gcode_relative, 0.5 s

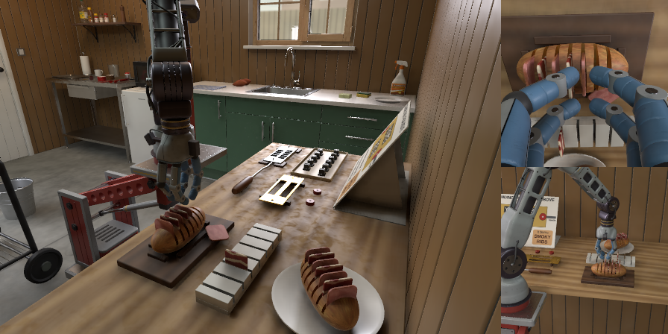R 608 -360 125, 0 0 -100, 0 100 0, 9, tips 18 -12 147, 18 13 147, -18 12 147, -18 -12 147. Camera 1030 -850 446, -42 83 -37, 89 45 1

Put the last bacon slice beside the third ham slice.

G91 G1 X30.3 Y-9.5 Z0.5 A0.0 B0.0 C0.0 S9.2
